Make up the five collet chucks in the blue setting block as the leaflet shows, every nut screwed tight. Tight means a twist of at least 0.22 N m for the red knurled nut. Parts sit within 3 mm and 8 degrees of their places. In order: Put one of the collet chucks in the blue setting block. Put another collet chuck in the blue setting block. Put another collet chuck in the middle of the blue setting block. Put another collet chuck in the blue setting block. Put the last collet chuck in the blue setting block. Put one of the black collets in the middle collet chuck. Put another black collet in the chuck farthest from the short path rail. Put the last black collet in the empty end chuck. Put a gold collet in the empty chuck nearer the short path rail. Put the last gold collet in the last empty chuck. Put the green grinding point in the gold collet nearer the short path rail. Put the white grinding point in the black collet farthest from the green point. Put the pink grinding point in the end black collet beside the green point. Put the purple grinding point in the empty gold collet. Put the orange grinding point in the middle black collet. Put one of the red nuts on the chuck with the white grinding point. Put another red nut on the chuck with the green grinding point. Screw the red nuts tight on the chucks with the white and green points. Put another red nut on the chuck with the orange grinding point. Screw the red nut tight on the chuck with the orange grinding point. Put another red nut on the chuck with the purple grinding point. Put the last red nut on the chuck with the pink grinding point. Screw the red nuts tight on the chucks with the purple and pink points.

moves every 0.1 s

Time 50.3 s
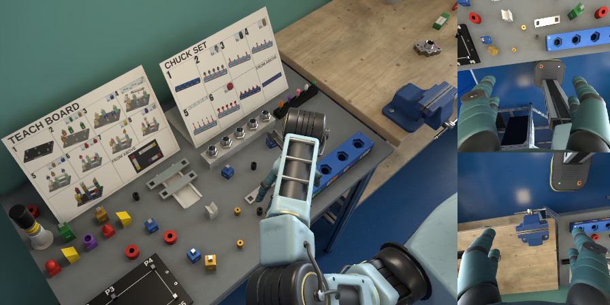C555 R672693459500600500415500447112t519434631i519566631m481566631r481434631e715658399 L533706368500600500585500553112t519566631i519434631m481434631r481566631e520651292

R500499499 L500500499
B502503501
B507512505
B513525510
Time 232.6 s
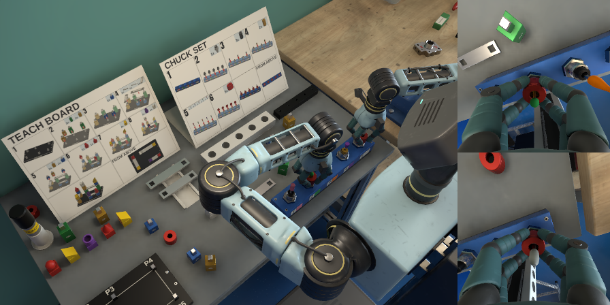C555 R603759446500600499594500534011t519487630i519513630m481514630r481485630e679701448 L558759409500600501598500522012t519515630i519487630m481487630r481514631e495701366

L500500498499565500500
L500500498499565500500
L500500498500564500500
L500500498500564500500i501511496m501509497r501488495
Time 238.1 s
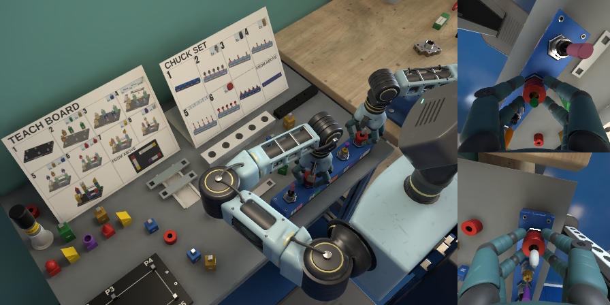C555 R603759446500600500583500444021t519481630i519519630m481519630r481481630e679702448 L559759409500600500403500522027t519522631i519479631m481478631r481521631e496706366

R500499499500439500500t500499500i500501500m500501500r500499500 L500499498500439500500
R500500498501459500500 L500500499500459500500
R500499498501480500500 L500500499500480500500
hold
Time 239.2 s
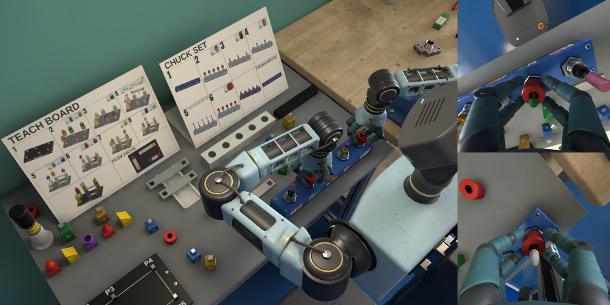C555 R602760446500600500599500487027t518479631i519521631m481521631r481479631e679702448 L558759409500600500403500476027t519522631i519479631m481478631r481521631e496708366

R499499498
L500499498
hold
Rt500501500i500499500m500498500r500502500 Lt500499500i500501500m500501500
R500499499500501500500t500505500i500495500m500494500r500506500 Lt500495500i500504500m500505500r500496500
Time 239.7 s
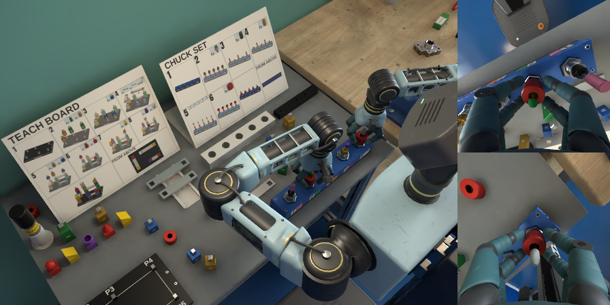C555 R602760446500600500599500487026t518479631i519521631m481521631r481479631e679702448 L558759409500600500403500476026t519521631i519479631m481479631r481521631e496708366

R500499499500502500500 L500500499500502500500
R500499499500504500500t500505500i500495500 L500500499500504500500t500495500i500504500m500505500r500496500
R500500499500505500500t500507497i500488495m500487495r500512495 L500500498500505500500t500498499i500504499m500505499r500496499
R500500498500508500500t500511495i500481492m500480491r500519491 L500499498500508500500t500489495i500518492m500518492r500482492
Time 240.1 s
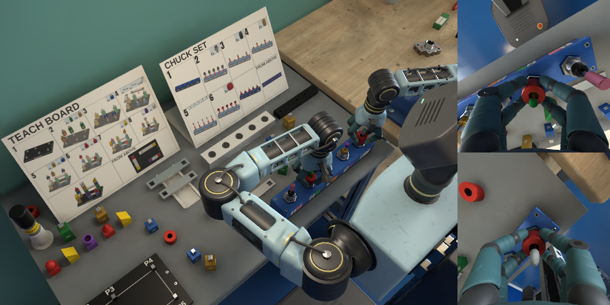C555 R602760446500600500598500483014t518485630i519515630m481516631r481485631e679702448 L558759409500600500402500481016t519516630i519484630m481482631r481518631e496708366

R500499498500512500500t500507497i500488495m500486494r500513494 L500499498500512500500t500482490i500529484m500530483r500470484
R500499498500525500500m500488495r500512495 L500500498500525500500t500484492i500525486m500528485r500473485
R500498498500543500500t500507498i500487495m500485494r500515494 L500499498500542500500t499491497i500516493m500519491r500480491
R500499498500557500500t500508497i500486494m500484493r500516493 L500499498500557500500t499491497i500517492m500520491r500478490
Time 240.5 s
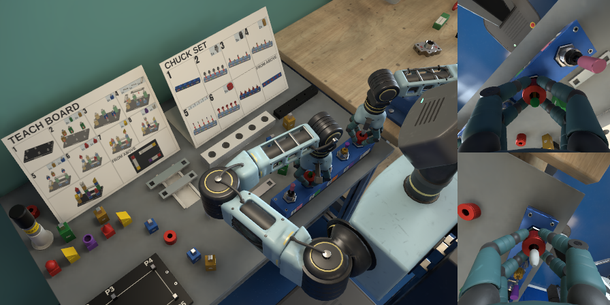C555 R602760446500600500585500448012t519486630i519514630m481515630r481486630e679702448 L558760409500600500401500517007t520512628i519488629m481486629r481515630e496707366

R500499498500563500500t500510496i500483493m500481492r500518492 L500499498500563500500t499488495i500521489m500524488r500474487
R500499499500564500500t500511496i500482492m500480491r500520491 L500499498500565500500t499485493i500525486m500527485r500471484
R499498499500565500500t499511495i500481491m500479490r500521490 L500499498500565499500t499484492i500526484m500529483r500469482
R499498499500565500500t499510496i500482492m500480491r500520491 L500499498500565499500t499486493i500524486m500527485r500471484
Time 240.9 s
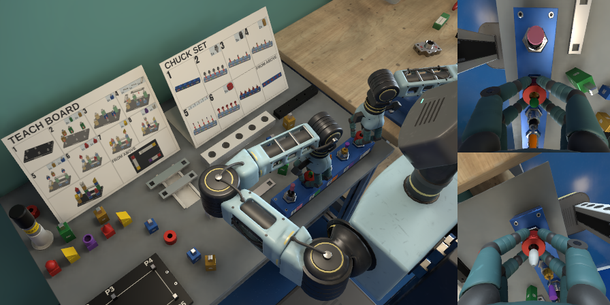C555 R602760446500600500523500403010t519487629i519513630m481514630r481486630e679703448 L558760409500600500443500582006t520511628i519489629m481487629r481515630e495705366

R500499499500565500500t499508497i500484493m500482492r500518492 L500499498500565500500t499487494i500522487m500525486r500473485
R500499498500565500500 L500499498501565500500
R500499498500565500500t499507497i500486494m500484493r500516493 L501499498500565500500t499488494i500521488m500524487r500474486
R500499498500565500500t499506497i500487494m500485493r500515493 L501499498500565499500t499488495i500521489
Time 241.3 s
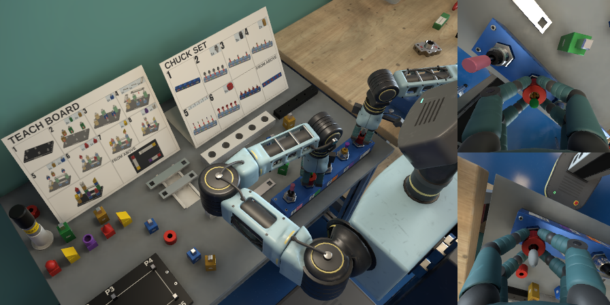C555 R602760446500600500446500416011t519487629i519513630m481514630r481486630e678703448 L558760409499600500520500598006t520511628i519489629m481487629r481515630e495704366

R500499499500565500500t499506498i500488495m500486494r500515494 L501499498500565500500
R500499499501565501500 L501499497500565499500r500473486
R500499499501565501500t499509497i500484493m500482492r500518492 L501499497500565500500
R500499499500565501500r500519491 L501499497500565500500
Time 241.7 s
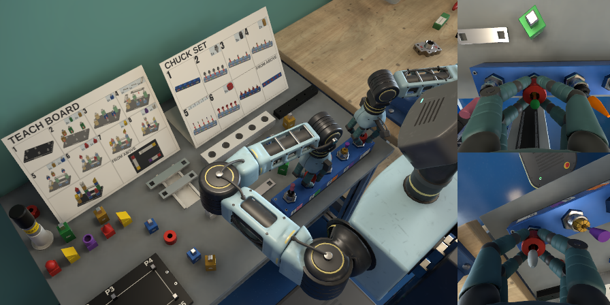C555 R602760446500600501402500481011t519486629i519513630m481514630r481486630e679703448 L558760409499600500584500554007t520511628i519489629m481487629r481515630e495703366

R500499498500565500500i500485493r500518491 L501499497500565500500t499489495i500520489m500523488r500474486
R500499498500566500500t499508497i501486494m501484493r501517492e500497502 L500499497499565499500
R500499499500565500500t499507497i501487494r501516493 L500499497499565499500
R500498499500565501500m501485493r501515493 L500499497499565499500
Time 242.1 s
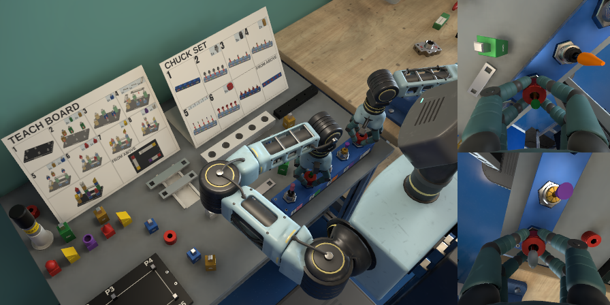C555 R602760446500600500418500557011t519486629i519513630m481514630r481486630e678703448 L558760410500600500597500477007t520511628i519489629m481487629r481515630e495701366

R500498498500565501500i501488495 L500499497500565500500
R500499498501565501500m501485493r501516493 L500499497500565500500
R500499498501565500500t499508497i501486494m501484493r501517492 L500499497500565500500
R500499498500565500500i501485493m501483492r501518492 L500499497500565500500
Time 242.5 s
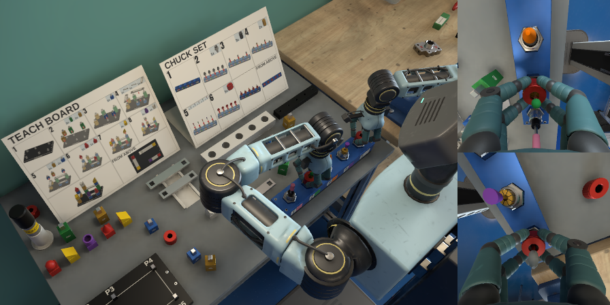C555 R602760446500600500484500599011t519486629i519513630m481514630r481486630e679703448 L559760409500600500551500414007t520511628i519489629m481487629r481515630e495701366

R500499498500565500500i501485493m501483492r501518492 L499499497499565500500
R500498499500565501500i501485493m501483492r501518492 L499499497499565500500
R500498498500565500500i501485494m501483492r501518492 L499499497499565500500
R500499498500565500500i501485494m501483492r501518492 L499499497500565500500
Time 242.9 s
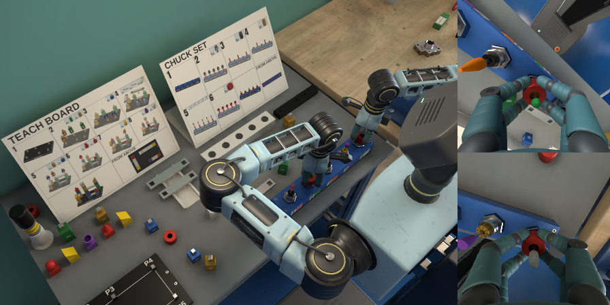C555 R602760446500600500560500580011t519486629i519513630m481514630r481486630e679703448 L559760409500600500473500404007t520512628i519489629m481487629r481515630e495700366

R499499498500565500500 L499499498500565500500
R499499498501551500500 L499499498500551500500
R499498498501530500500 L499499498500529500500
L499499498500511500500
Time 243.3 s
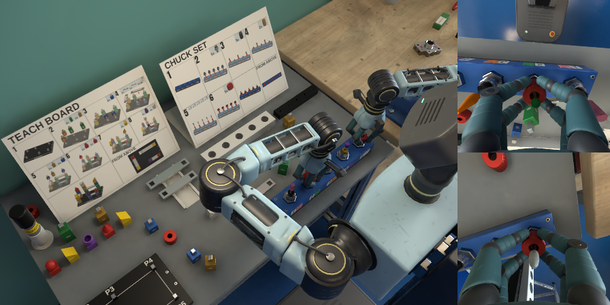C555 R602760446500600500593500536011t519486629i519513630m481514630r481486630e678703448 L558760409500600500427500432007t520511628i519489629m481487629r481515630e495700366

Rt499506498i501489495m501487494r501514494
Rt499504499i501492497m501490496r501511496
Ri501492497m501490496r501511496 Lt499490496i501519490m501522489r501475487
R500499499500499500500t500502499i500496498m500495498r500505498 L499499498500499501500t499495498i500510496m500511496r500487495
R500499498500497500500t500500499i500499500m500499500r500500499 L499499498500497501500t500501500i500499500m500499500r500501500
R500499498500483500500t500498500i500502500m500502500r500498500 L499499498500483500500t500502500i500498500m500498500r500502500
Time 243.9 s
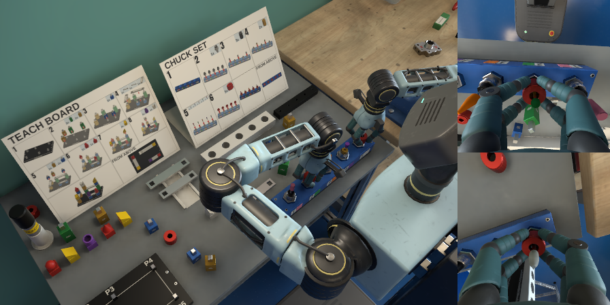C555 R602760446500600500593500536013t519485630i519514630m481515630r481485630e678703448 L558760409500600500426500432009t520512629i519487629m481485630r481516630e495699366

R500499498500462500500t500496500i500504500m500504500r500496500 L499499498500462500500t500503500i500497500m500497500r500503500
R500499498500444500500 L499500498500444500500
R500499499500436500500 L500500498500435500500m500500499
R500499499500434500500 L500500499500433500500m500502499
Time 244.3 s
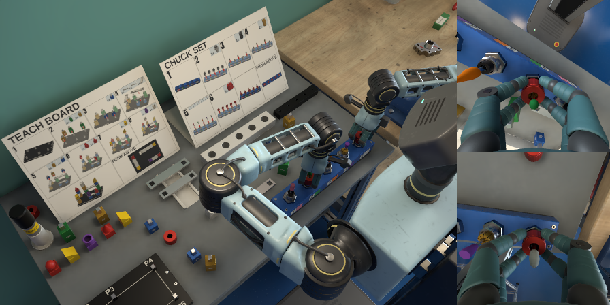C555 R602760446500600500558500581020t519482630i519518630m481518631r481481631e678703448 L558760409500600500475500403014t520515629i519484629m481481630r481518630e495700366

R500499499501433500500t500501500 L500500499500433500500
R500499499501433500500t500499500i500501500m500502500r500498500 L499499498500434500500
R500499498500433500500t500498501i500502500 L499499498500434500500m500502499
R500499498500433499500e499497502 L500499498500433500500m500502499
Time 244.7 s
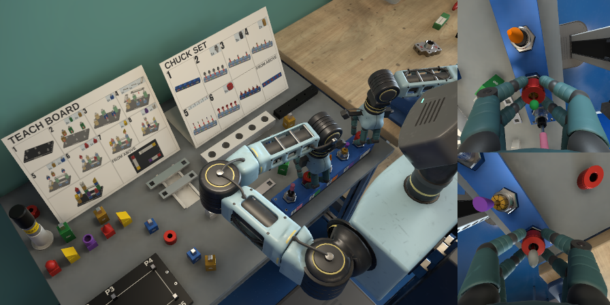C555 R602760446500600500480500598022t519481630i519519630m481520631r481480631e679703448 L558760409500600500554500416015t520515629i519484629m481482630r481519630e495701366

R500500498500433499500 L500500498500433500500i500501499
R500499499500433500500t500499501i500502501 L500500498500433500500m500502499
R500500499500433500500m500501501r500499501 L500500498500433500500r500499500
R500499499500433500500t500499500 L500499498500433501500m500501500
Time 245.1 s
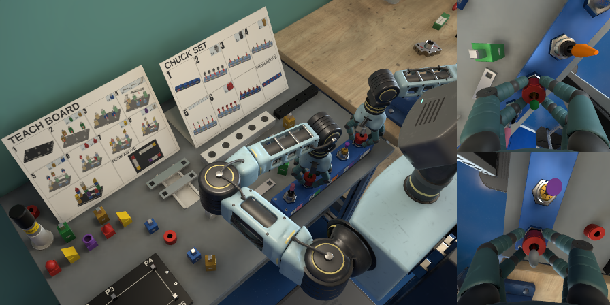C555 R602760446500600500414500551026t519479631i519521631m481521631r481479631e679702448 L558760409500600500599500483015t520516629i519484629m481483629r481519630e495702366

R500499499501434500500m500501500 L500499498500434501500
R500499498501434499500 L500499498500434501500
R500499498500433499500 L500500498500433500500i500501500m500500501e500500500
R499500498500433499500 L500500499500433500500m500499500
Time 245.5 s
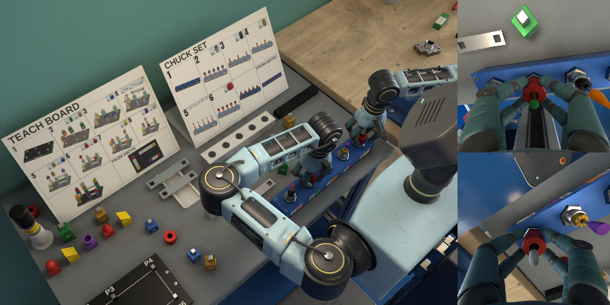C555 R602760446500600500404500472027t519479631i519522631m481522631r481478632e679703448 L558760409500600499579500561015t520516629i519484628m481483629r481518630e495703366

R500499499500433500500 L500500499500433500500
R500499499500433500500 L500499499500434501500
R500499499501433500500 L500499498500434501500r500500499
R500499498501433500500 L500499498500433501500t500499499
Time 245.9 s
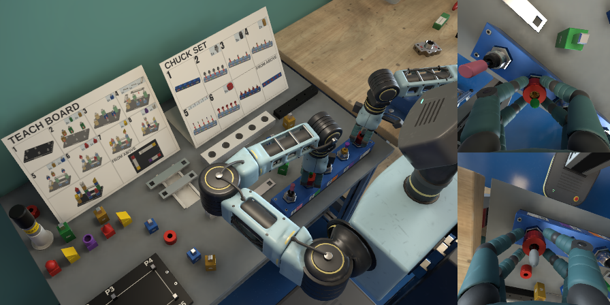C555 R602760446500600500456500410027t519479631i519522631m481522631r481478632e679703448 L558760409500600500509500600015t520516629i519485629m481482629r481518630e495704366

R500500498501433500500 L500500498500433500500
R500500498501434499500 L500500498500433500500
R500500499501434499500 L500500498500433500500t500499500
R500499499500433499500 L499499498500433500500
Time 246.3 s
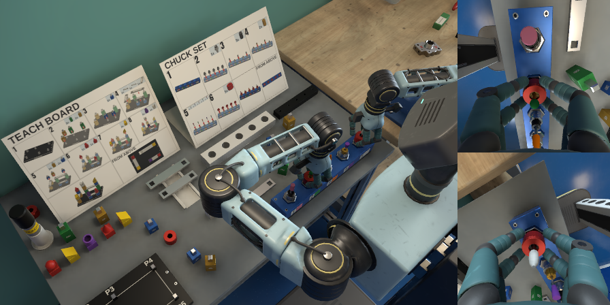C555 R602760446500600500536500407027t519479631i519522631m481522631r481478632e679703448 L558760409500600500433500574014t520515628i519485629m481482629r481519629e495705366

R500499498500433500500e499496501 L499499499500434500500r500499500
R500499498500433500500 L499500499500434500500i500499500
R500499498501434500500 L500500499500434500500t500501500m500501500
R500499499500448500500 L500500498500447500500m500502500r500499500
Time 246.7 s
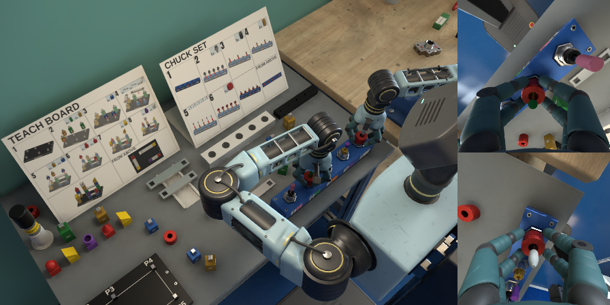C555 R602760446500600500593500464027t519479631i519522631m481522631r481478632e679702448 L558760409500600500400500501014t520515628i519484629m481481630r481518629e495707365

R499499499500470500500 L500499499500469500500
Lm500503500
hold
L500500498i500501500
